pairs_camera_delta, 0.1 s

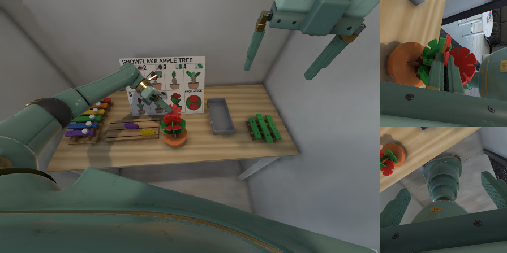R 181 -120 273, 0 54 84, 97 21 -13, 110. L -90 -72 584, 73 66 18, 4 22 -97, 4. Base. Camera 636, 0 -54 -84

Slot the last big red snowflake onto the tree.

R: position x=+0 y=+0 z=+0 | L: position x=+1 y=+4 z=+3 rotation rx=+0.1 ry=+0.0 rz=+0.2 grip=-4 | base forward=+0 left=+0 turn_left=+0.0
